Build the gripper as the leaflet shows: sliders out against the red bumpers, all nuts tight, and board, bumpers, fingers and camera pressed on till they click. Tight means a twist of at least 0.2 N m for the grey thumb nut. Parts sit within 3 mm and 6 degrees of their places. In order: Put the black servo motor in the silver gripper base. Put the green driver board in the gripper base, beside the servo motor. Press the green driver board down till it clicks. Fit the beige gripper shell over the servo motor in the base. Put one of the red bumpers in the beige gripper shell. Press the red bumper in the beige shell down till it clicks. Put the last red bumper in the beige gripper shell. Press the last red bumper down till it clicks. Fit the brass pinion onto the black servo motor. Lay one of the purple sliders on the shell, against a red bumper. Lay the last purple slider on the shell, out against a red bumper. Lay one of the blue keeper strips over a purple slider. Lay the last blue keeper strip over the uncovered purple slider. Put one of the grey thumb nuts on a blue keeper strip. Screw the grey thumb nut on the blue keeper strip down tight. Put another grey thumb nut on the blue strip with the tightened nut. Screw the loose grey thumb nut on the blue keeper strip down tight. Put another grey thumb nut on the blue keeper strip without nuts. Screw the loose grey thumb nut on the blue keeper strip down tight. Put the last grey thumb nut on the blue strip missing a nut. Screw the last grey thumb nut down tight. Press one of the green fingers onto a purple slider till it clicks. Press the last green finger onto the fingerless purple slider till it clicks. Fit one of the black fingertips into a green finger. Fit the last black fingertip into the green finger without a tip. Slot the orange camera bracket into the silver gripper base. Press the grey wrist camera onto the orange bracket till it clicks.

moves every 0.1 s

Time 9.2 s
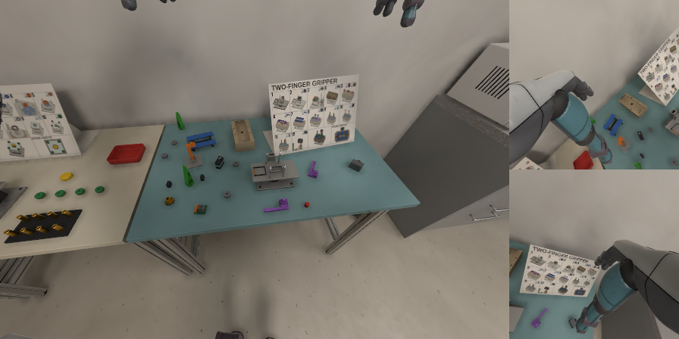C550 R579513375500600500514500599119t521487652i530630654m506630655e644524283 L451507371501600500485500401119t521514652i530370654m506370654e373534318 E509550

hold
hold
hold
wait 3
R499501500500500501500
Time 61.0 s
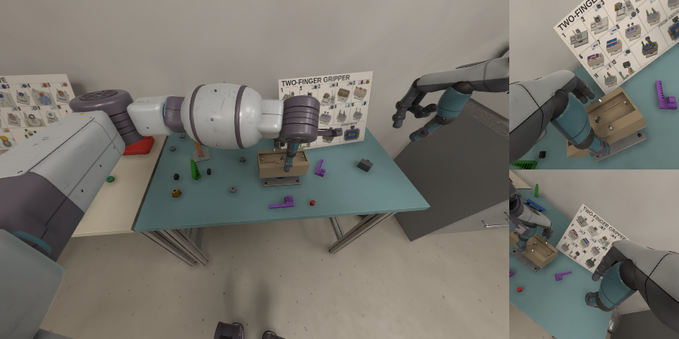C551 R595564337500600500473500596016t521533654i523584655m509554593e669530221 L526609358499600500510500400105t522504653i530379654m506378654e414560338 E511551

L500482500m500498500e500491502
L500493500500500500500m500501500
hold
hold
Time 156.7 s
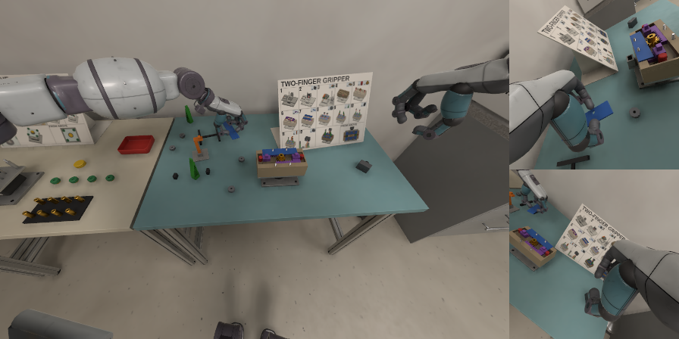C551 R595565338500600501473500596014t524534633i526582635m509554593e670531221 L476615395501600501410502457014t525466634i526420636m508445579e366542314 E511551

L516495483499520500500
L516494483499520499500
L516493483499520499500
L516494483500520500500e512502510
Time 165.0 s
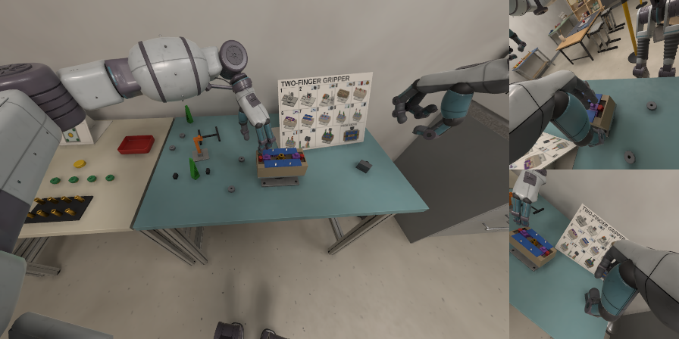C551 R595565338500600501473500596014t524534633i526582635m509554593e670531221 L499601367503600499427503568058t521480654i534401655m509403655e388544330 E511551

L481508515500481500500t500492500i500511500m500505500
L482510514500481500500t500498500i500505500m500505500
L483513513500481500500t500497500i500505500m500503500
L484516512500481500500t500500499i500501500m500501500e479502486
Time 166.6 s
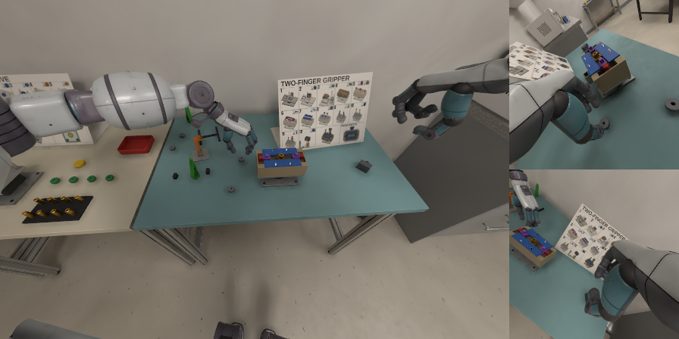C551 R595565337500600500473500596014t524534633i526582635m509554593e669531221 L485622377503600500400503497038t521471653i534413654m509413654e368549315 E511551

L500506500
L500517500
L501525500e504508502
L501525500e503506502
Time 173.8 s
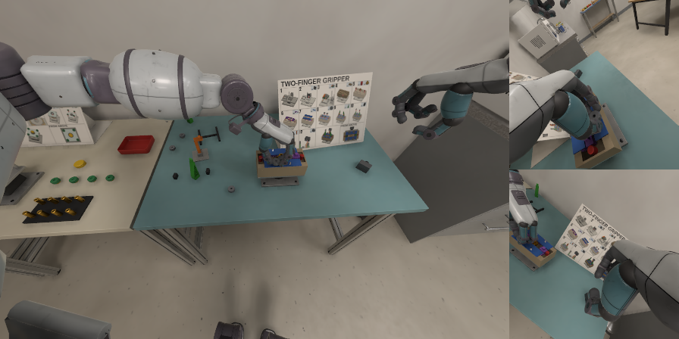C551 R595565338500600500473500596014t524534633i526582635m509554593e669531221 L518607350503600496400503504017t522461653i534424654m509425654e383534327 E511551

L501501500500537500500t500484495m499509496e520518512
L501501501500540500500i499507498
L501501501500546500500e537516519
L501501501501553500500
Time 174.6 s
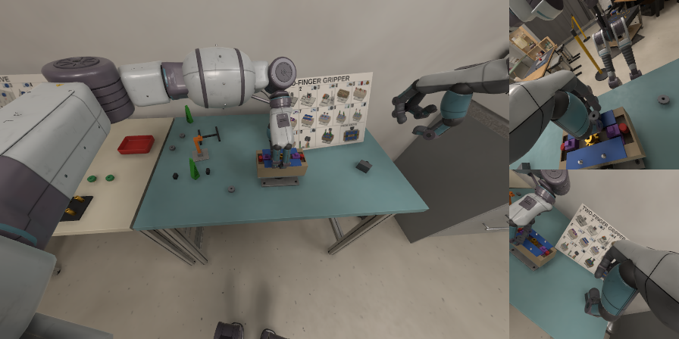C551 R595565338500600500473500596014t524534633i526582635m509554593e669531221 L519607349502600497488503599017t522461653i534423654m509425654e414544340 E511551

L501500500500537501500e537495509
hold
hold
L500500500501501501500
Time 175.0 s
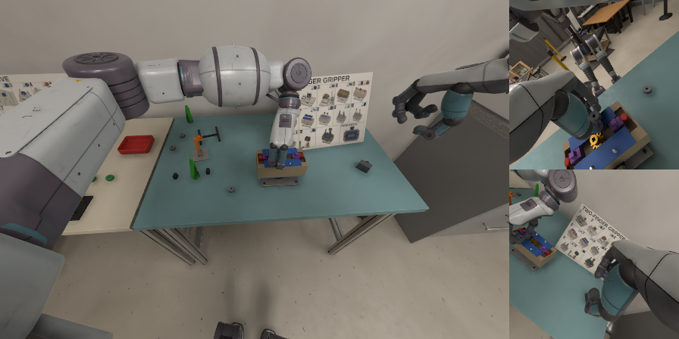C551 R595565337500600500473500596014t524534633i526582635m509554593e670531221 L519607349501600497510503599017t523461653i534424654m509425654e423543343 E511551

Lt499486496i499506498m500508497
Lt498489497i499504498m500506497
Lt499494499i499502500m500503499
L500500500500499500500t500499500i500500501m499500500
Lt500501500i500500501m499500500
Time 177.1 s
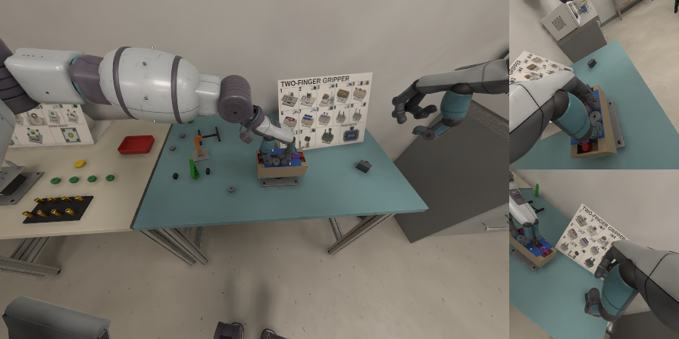C551 R595565338500600500473500596014t524534633i526582635m509554593e669531221 L518607349502600499406502467027t522466653i533418654m509418655e381530326 E511551

L500499500501466500500
L501500499501465500500
L502500499501462500500e520509512
L502500499501457500500
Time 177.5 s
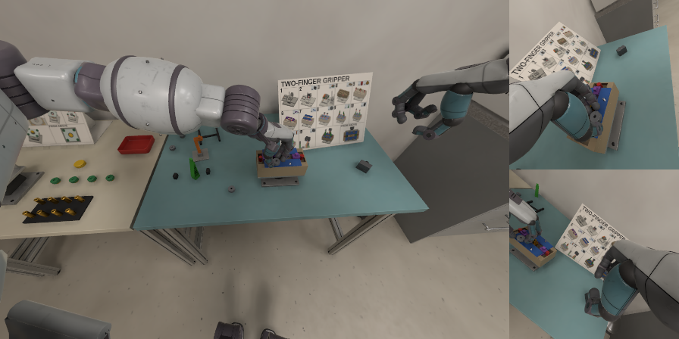C551 R595565337500600500473500596014t524534633i526582635m509554593e670531221 L518607349502600499432501426027t522466653i533418654m509418655e385533328 E511551

L502500500501453501500e541506522
L502500501501447501500
L501501500501448502500e560506525
L501501499501466502500
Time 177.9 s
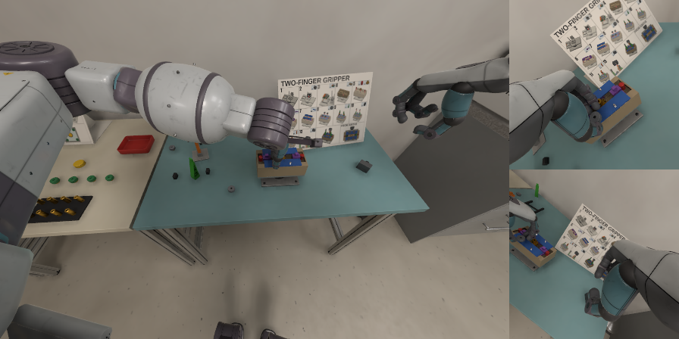C551 R595565337500600500473500596014t524534633i526582635m509554593e670531221 L519607349502600499495500400027t522466653i533418654m509418655e402537337 E511551

hold
L499500499501498502500
hold
L500500500i500499500m500501500
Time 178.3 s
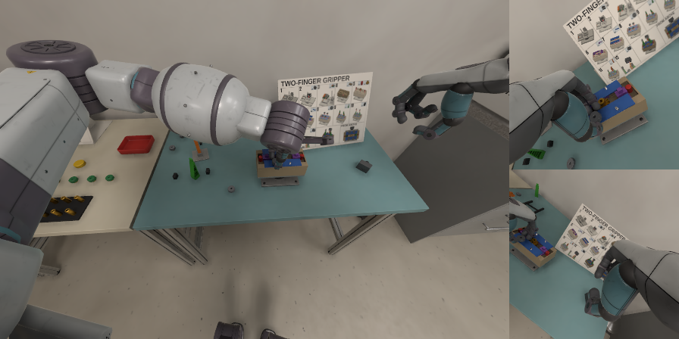C551 R595565337500600500473500596014t524534633i526582635m509554593e670531221 L519607349501600501507501400027t522466653i533418654m509418655e407537339 E511551

Lt500497500i500503500m500504500
Lt500496500i500504500m500505500
L500500500500501500500t500496500m500506500
Lt500501500i500504500m500505500
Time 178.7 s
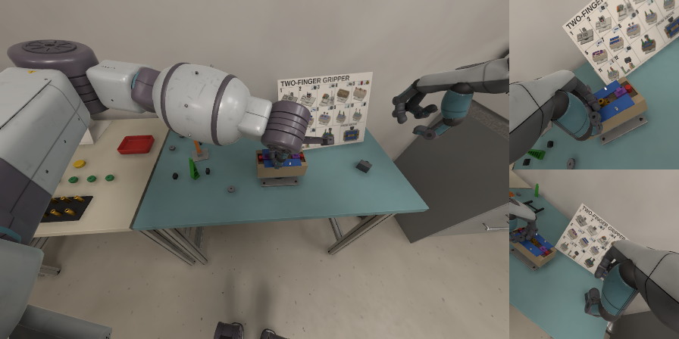C551 R595565337500600500473500596014t524534633i526582635m509554593e669531221 L519607349500600501506501400022t521464653i533421654m510422655e407537339 E511551

L499500500500515500500i500504500m500500499
L500501500499536500500i500504500e461493485
L499501499499549500500t500493498i500501499m499505498
L498499499500552499500t501483496i499505498m499510497e448492475
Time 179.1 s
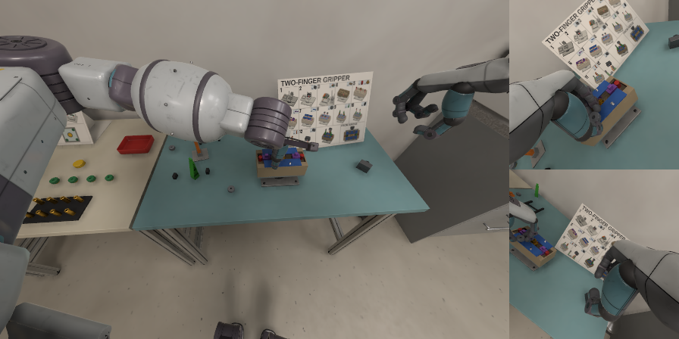C551 R595564337500600500473500596014t524534633i526582635m509554593e669531221 L519607348499600500467500406021t522465653i533424654m509423654e396535334 E511551

L498499499500549498500t502474492i498510496m499514495
L499499500499544498500t501475492i498512496m499515494
L500500500499538499500e480483488
L500500500499536499500t500478493
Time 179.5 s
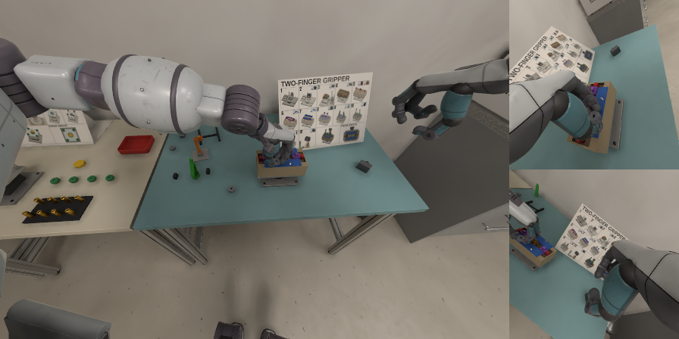C551 R595565338500600500473500596014t524534633i526582635m509554593e670531221 L519607349500600501418501443017t523461653i533424654m508424655e384531327 E511551

L500499500499534499500i499510497e495481496
L499500501498532499500t500479493m500513495
L500499501498530499500t500480493i499509497
L500500501499530499500t500481494i498508497m500512495e506503504
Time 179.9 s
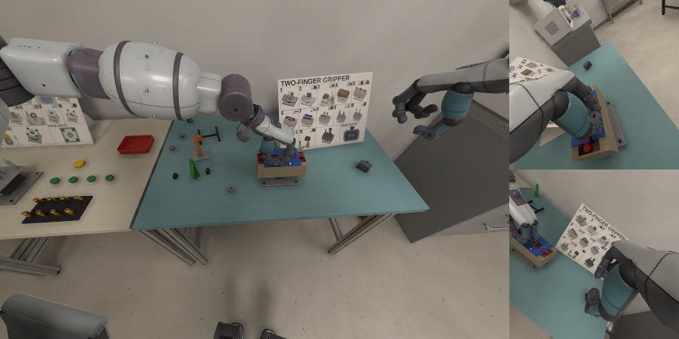C551 R595565337500600500473500596014t524534633i526582635m509554593e669531221 L518607349501600500401501484017t523461653i534425654m509424655e383526326 E511551

L500500500499532500500t499481494
L500499500499534500500t499482494
L500500500499535500500e518522511
L500500501499539500500i499507498
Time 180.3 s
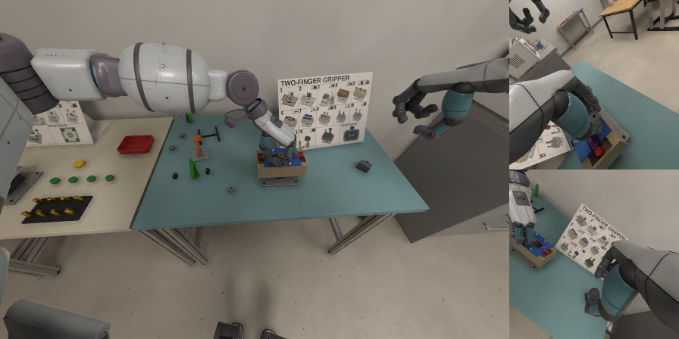C551 R595565337500600500473500596014t524534633i526582635m509554593e669531221 L518607349502600499405502530017t522462653i533425654m509424655e388533330 E511551

L500500501500546500500e536518518
L501500500500552500500
L501500500500556501500e555509522
L501500500500558502500
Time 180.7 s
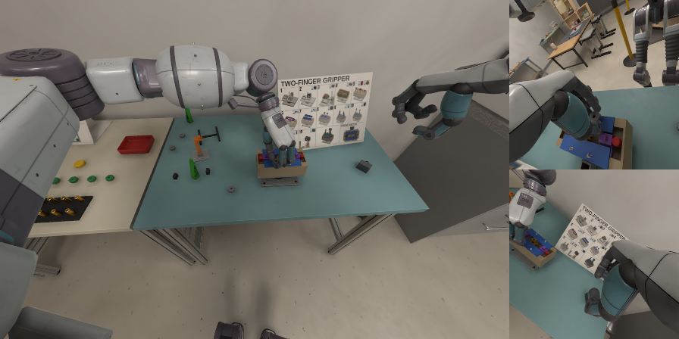C551 R595565337501600500473500596014t524534633i526582635m509554593e670531221 L519607349503600498445503584017t522462653i534425654m509424655e403540337 E511551

L501500500500560502500e563498519
L501500500500551502500
L501499500500530502500
hold
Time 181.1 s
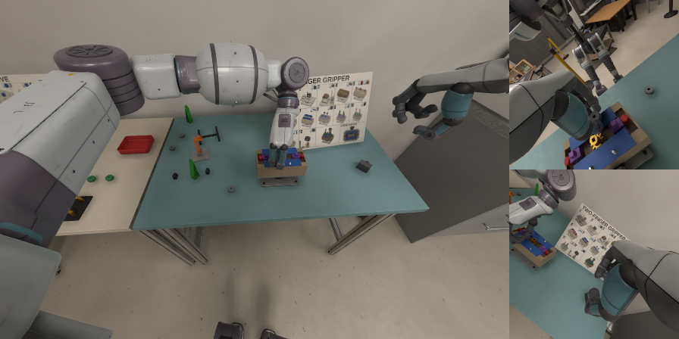C551 R595565337500600500473500596014t524534633i526582635m509554593e669531221 L519607349502600496509503600017t523462653i534424654m509426654e422540343 E511551

hold
hold
L500500500t498486496i499505498m500508496
L500500500501499501500t499494499i500502500m500503499
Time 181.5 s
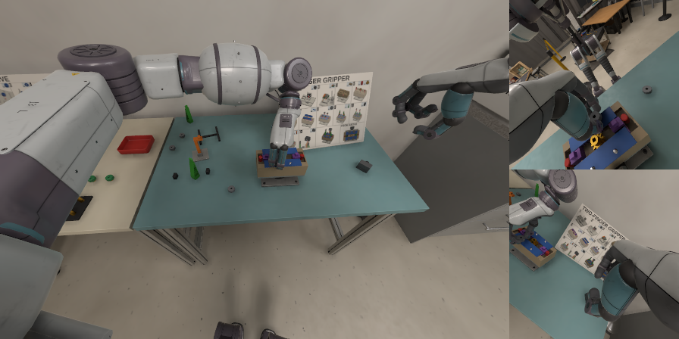C551 R595565337500600500473500596014t524534633i526582635m509554593e669531221 L519607349501600497510503599017t523462653i534424654m509425654e423540343 E511551

Lt500501500i500499500m500499500
L500500500500495500500
L500500500500477500500e478498495
L499499500500457500500t500500499i500499500m500499500
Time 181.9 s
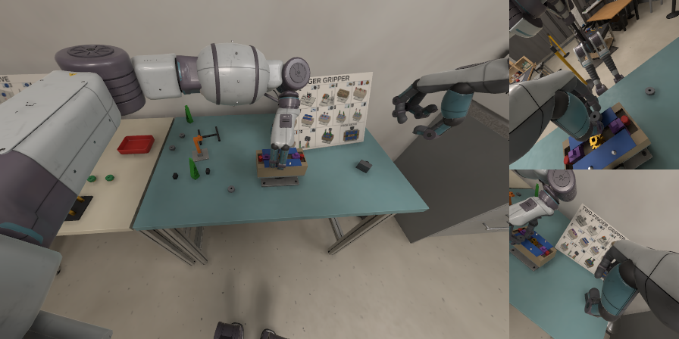C551 R595565337500600500473500596014t524534633i526582635m509554593e669531221 L519607349501600497497503600021t523465653i534423654m509424655e420540342 E511551

L498498500501445500500t500501500i500498500m500498500e443497484
L497498500500442499500t500502500i500498500m500497500e441495481
L498497500500442498500t500502500m500498500
L499498499500444498500t500501500e447487477
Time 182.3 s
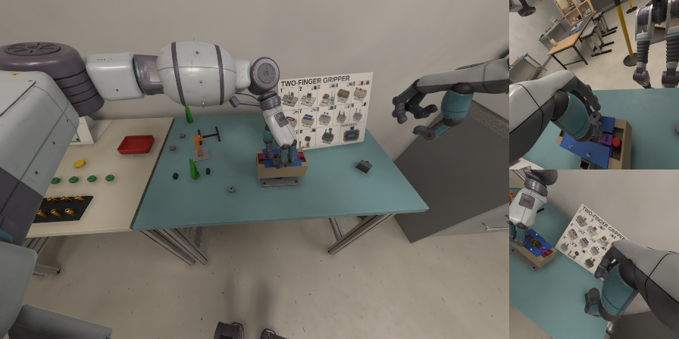C551 R595565337500600500473500596014t524534633i526582635m509554593e670531221 L519606350500600499428501569025t523466653i534420654m509421655e399537335 E511551

L499499499501451498500t500499500
L500498499501459498500i500499500m500498500e469478483
L499500499501464498500
L499500499501466498500t499500500m500498500e486474489
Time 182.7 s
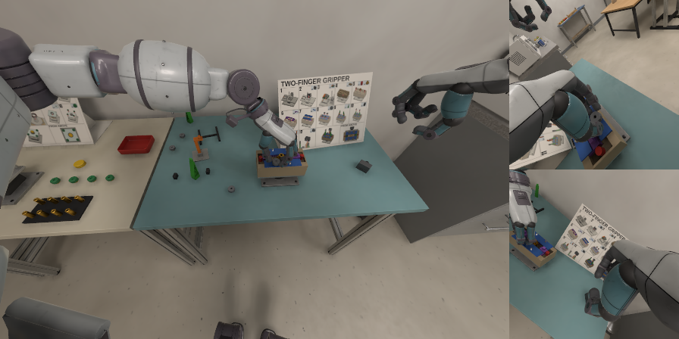C551 R595565338500600500473500596014t524534633i526582635m509554593e670531221 L518606350501600500401501515025t523465653i534420654m509420655e386529329 E511551

L499501499501469499500i500499500
L500500499501471499500
L501499498501472499500e494500496
L501500498501471499500e493518498
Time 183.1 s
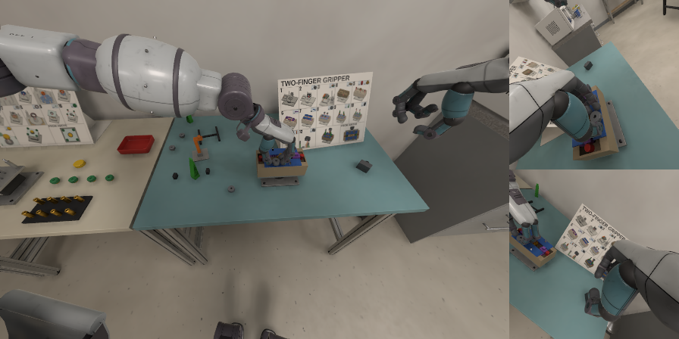C551 R595565337500600500473500596014t524534633i526582635m509554593e669531221 L518606349501600500403501474026t522465653i534419654m509419655e383522326 E511551

L500501499501469499500
L499501500501467500500
L500499501501466500500
L501499500501462500500
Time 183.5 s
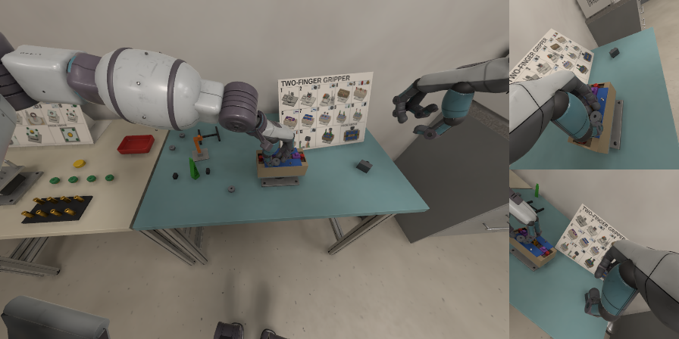C551 R595564337500600500473500596014t524534633i526582635m509554593e670531221 L518606349501600500424501435026t522465653i534419654m509419655e384529327 E511551

L501501500501457500500e531509517
L502501499501452501500
L502501500501447501500e556505526
L502501500502450501500
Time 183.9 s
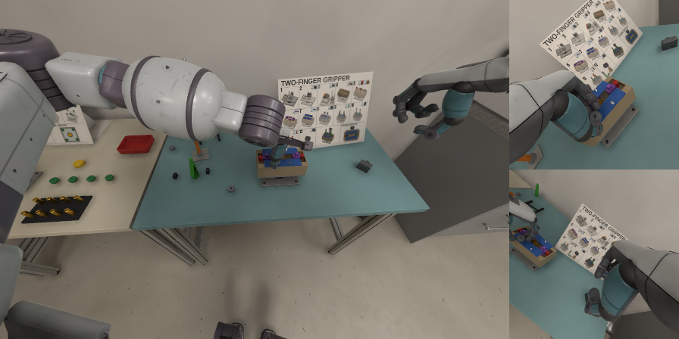C551 R595564337500600500473500596014t524534633i526582635m509554593e670531221 L518606348502600500479500402026t522465653i534419654m509419655e398533335 E511551

L501500500502469502500
L500501499501488502500
L499500500501498502500
hold
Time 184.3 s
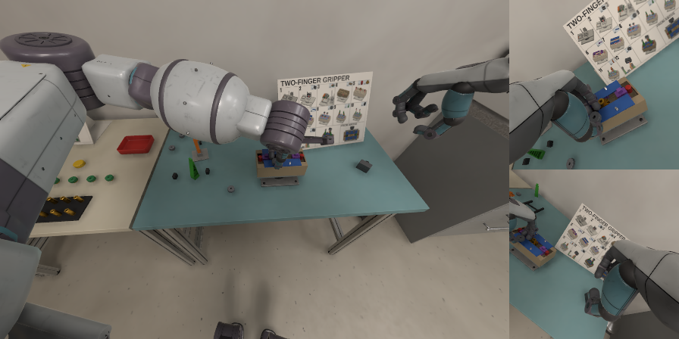C551 R595565337500600500473500596014t524534633i526582635m509554593e669531221 L518607348500600501507501400026t522465653i534419654m509419655e408534339 E511551

Lm500501499
Lt499497500i500503500m500505499
Lt499496500i500504500m500505500
L500500500500501500500i500504500
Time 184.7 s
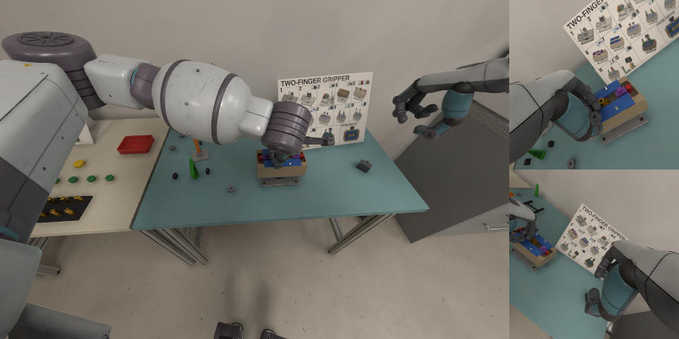C551 R595565337500600500473500596014t524534633i526582635m509554593e669531221 L518607348500600501507501400022t521464653i534421654m509422654e408534339 E511551

L499500500500502500500t500502500i500504500m500499500
L499500500500517500500t500499500i499500500m500501500e481494493
L500501500499538500500t501489497i499504498m500506497
L499500500499550500500t502479494i498508497m499510496e446492477
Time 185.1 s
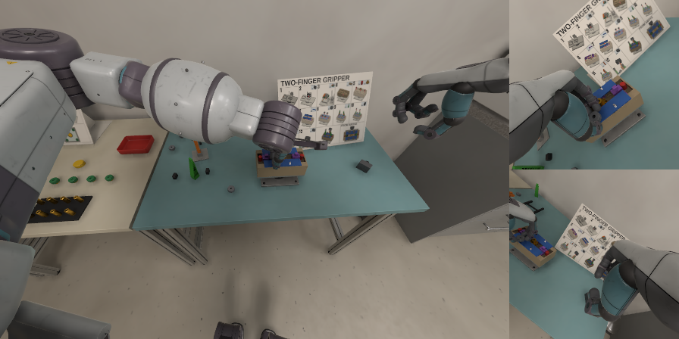C551 R595565337500600500473500596014t524534633i526582635m509554593e669531221 L518607348499600501482501402020t521463653i533423654m509423654e401533336 E511551

L497500500499552499500t503474491i498511496m499513494
L498499500499548498500m499512495e457491477
L499499501499542498500t501477492i498512496
L500499501499537499500e481481488
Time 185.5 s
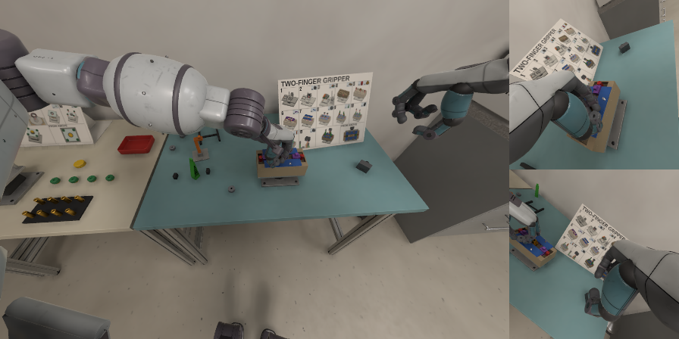C551 R595565338500600501473500596014t524534633i526582635m509554593e670531221 L518607349500600501425501433016t523460652i533423654m508424654e385529328 E511551

L499499501499535499500t500478492e490479492
L499499501499532499500
L500500501499530499500
L500499501499529499500
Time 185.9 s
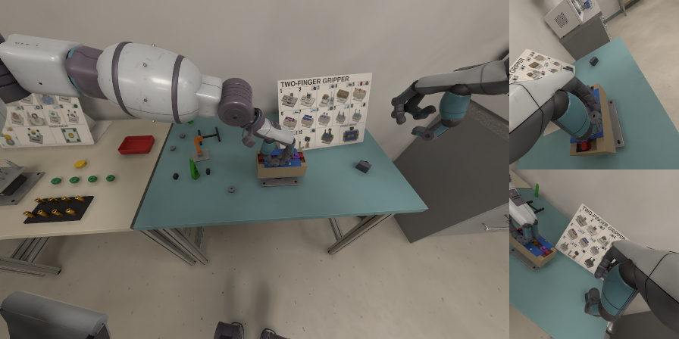C551 R595566338500600500473500596014t524534633i526582635m509554593e669531221 L518608349501600501404501473016t523460652i533424654m508424654e383524327 E511551

L500499501499529499500t499478493e501519503
L501499501499531500500e504540506
L501499501499534500500e509551508
L501499501498537500500t499478493i499510497m500511496
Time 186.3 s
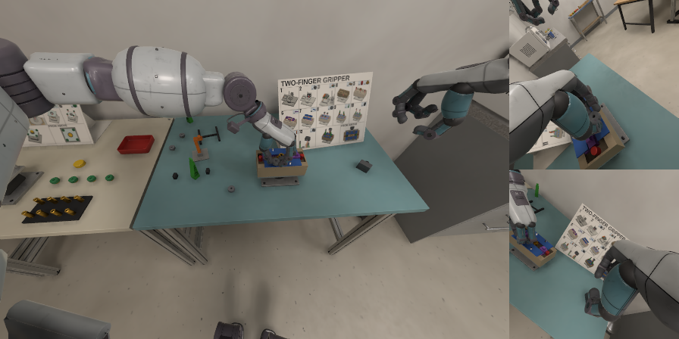C551 R595564337500600501473500596014t524534633i526582635m509554593e670531221 L518607349502600501401502516016t522461653i533424654m508424654e385535328 E511551

L501500501498541500500
L501500501499547500500
L501500501499553501500t499480494m500510496e548513521
L502500501499557501500t499481494i498509497
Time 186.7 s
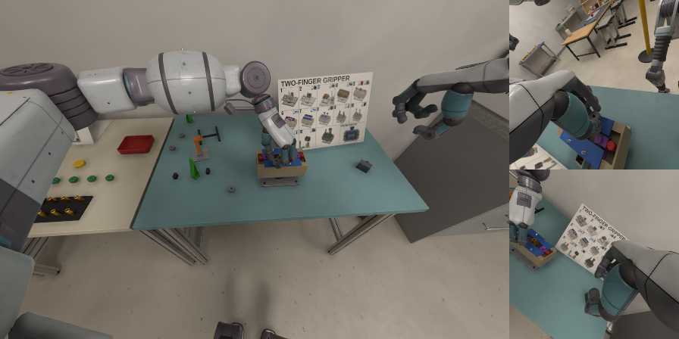C551 R595565337501600500473500596014t524534633i526582635m509554593e670531221 L518607349503600499430503571016t521461653i534424654m509424654e398545335 E511551

L502500501500559502500t499482494e562500522
L502501500500560502500e563489520
L502500500500551502500t499483494i499508497m499509496
L502500500499530502500e533491508
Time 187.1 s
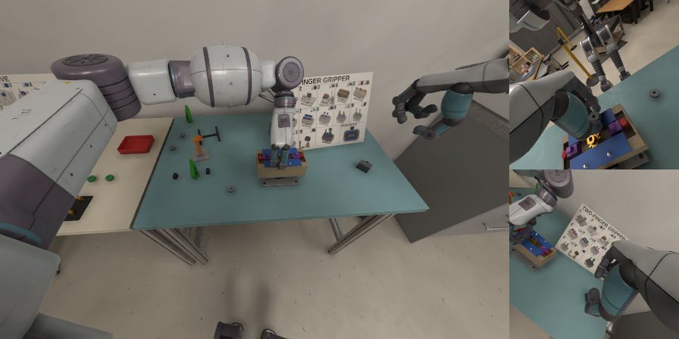C551 R595565337500600500473500596014t524534633i526582635m509554593e669531221 L519607349502600498501502600017t521461653i533424654m509424654e419543342 E511551

Lt500482494
Lt500480493i499509497m500510496
Lt500479493i498510497
Lt500482494i498508497m500509496
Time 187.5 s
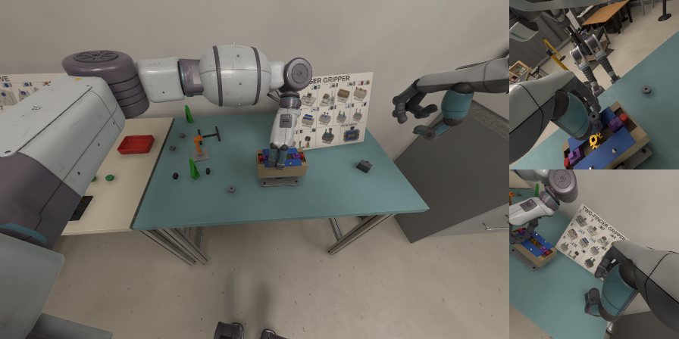C551 R595565337500600500473500596014t524534633i526582635m509554593e670531221 L519607349501600497510503599016t521461652i534425653m509424654e423542343 E511551

Lt500492498i499503499m499504499
Lt500501500i500499500m499500500
L501500500500499500500m500499500
L501500500500497500500t500501500i500499500
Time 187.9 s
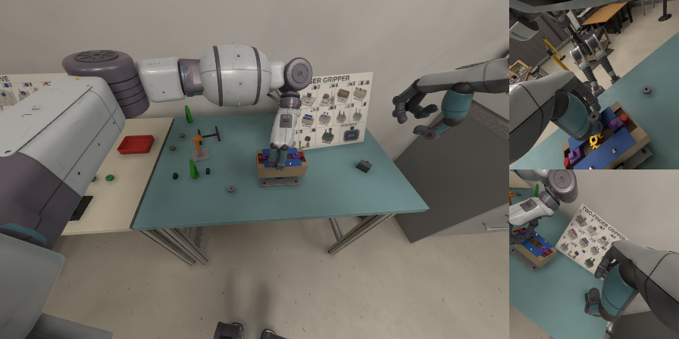C551 R595565337500600500473500596014t524534633i526582635m509554593e670531221 L519607349500600497509503600020t522463653i534423654m509423654e423542343 E511551

L500500500501481500500i500499500m500499500
L500499499501461500500t499501500i500498500m500498500e462502491
L498498500500446500500e446500485
L497497500500441499500t500501500e440496481
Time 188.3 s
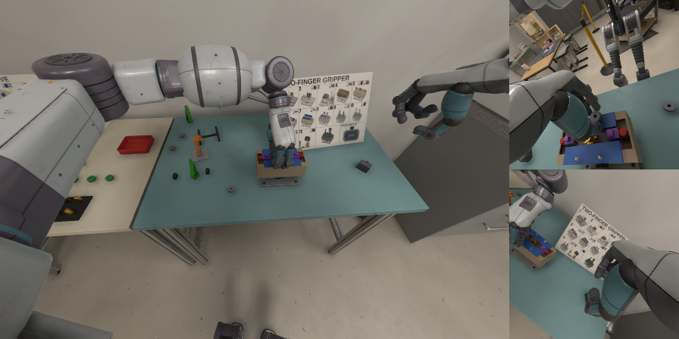C551 R595565337500600500473500596014t524534633i526582635m509554593e669531221 L519607349499600498455501589023t521464653i534421654m509421654e411543340 E511551

L497498500500442498500i500501500
L498499499500444498500i500501500m500499500e445490477
L499498499500450498500
L500498499501457498500m500499500e465481482
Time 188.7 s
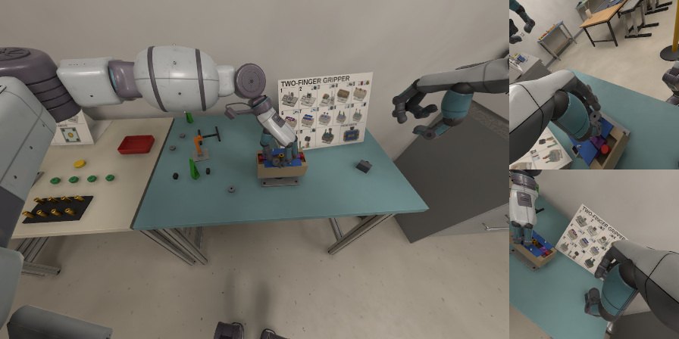C551 R595565338500600501473500596014t524534633i526582635m509554593e670531221 L518606350500600499407501536024t521465653i534421654m509420654e391538332 E511551

L500500499501463498500
L500500499501465498500
L499500499501467498500i500499500e485479490
L499499499501468499500m500499500e490485493
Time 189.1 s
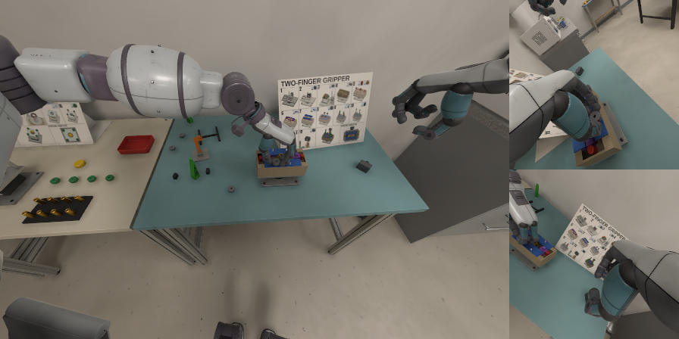C551 R595565337500600500473500596014t524534633i526582635m509554593e670531221 L518606349501600500401501489024t521465653i534421654m509419654e383530327 E511551

L500499499501469499500t500501500i500498500e492505495
L501500498501468499500e494529497
L501500499501464500500e496545499
L500501500501461500500e505551502
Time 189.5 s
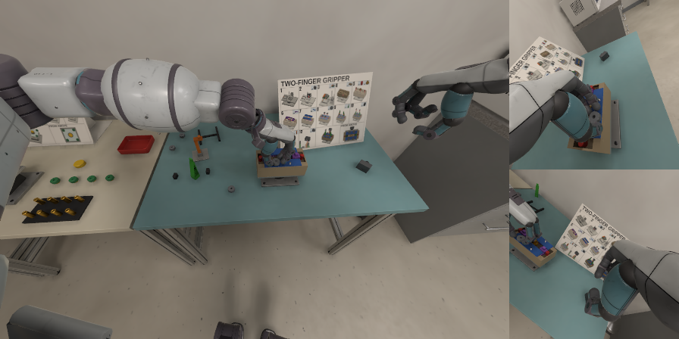C551 R595565337500600500473500596014t524534633i526582635m509554593e670531221 L518607349501600499416500445026t521465653i534419654m509419654e381538326 E511551

L500500501502458500500
L501501500502455500500i500499500
L502499500502455500500
L502500500502469500500i500499501
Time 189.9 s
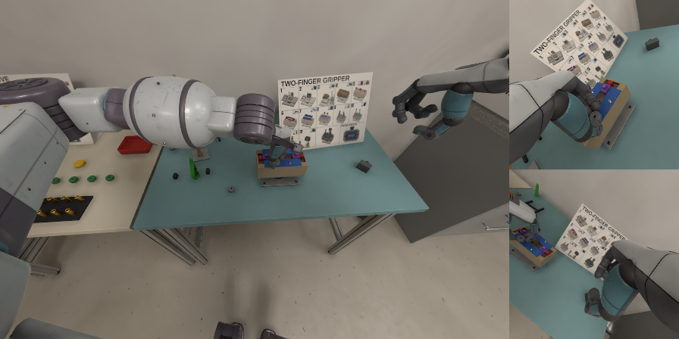C551 R595565337500600500473500596014t524534633i526582635m509554593e669531221 L518607349502600500461501408026t521465653i534419654m509419654e389550330 E511551

L501500500
hold
hold
L499500500
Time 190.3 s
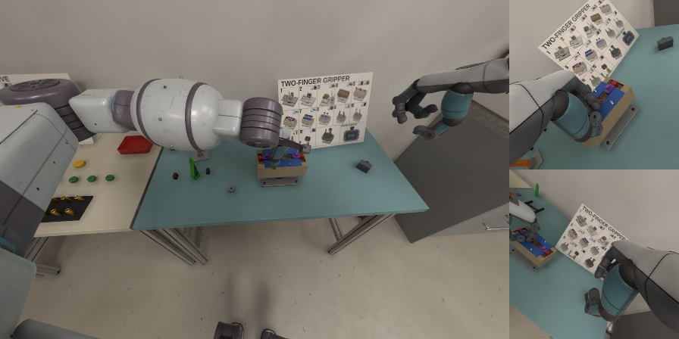C551 R595565337500600500473500596014t524534633i526582635m509554593e670531221 L519607349501600501466502406027t521465653i534418655m509419654e393551332 E511551

L500500500500500501500
Li500503500m500501500
Lt500496501i500506500m500505500
L500501500500501500500i500506500
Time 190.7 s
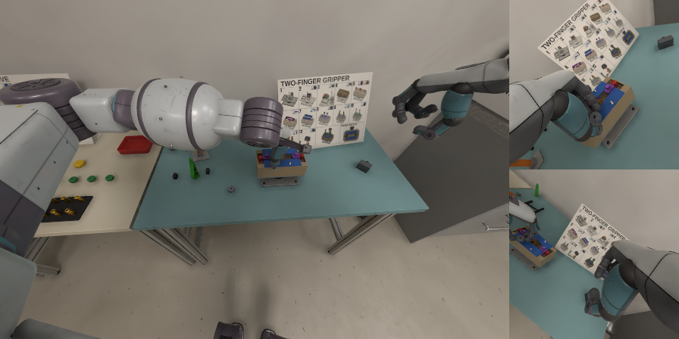C551 R595565337500600500473500596014t524534633i526582635m509554593e669531221 L518607349500600501466501406022t521464653i534422655m509421654e393551332 E511551

Li500506499m500505500
L499500500500504500500t501496499i499503499m500501499
L500501500500520500500t501487496i499507498m500505498
L499501500499537500500t502479493i498510497m500509496e468490484
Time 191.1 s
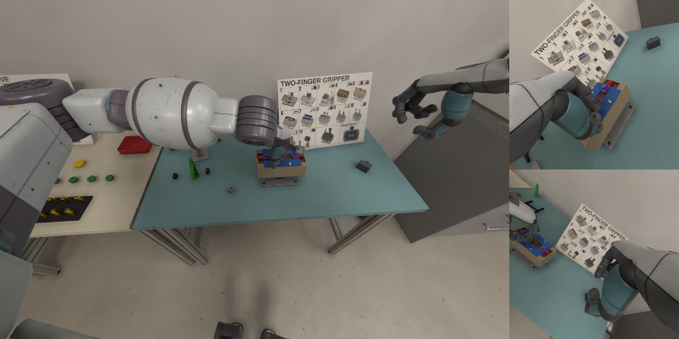C551 R595565337500600500473500596014t524534633i526582635m509554593e669531221 L518607349500600501450501414018t521462653i534425655m509423654e390551331 E511551

L499500500499545500500
L499500501499544499500t502480494i498510497m500509497e475479487
L500501501499541499500t501481494e485475492
L500501501499538499500e493466497
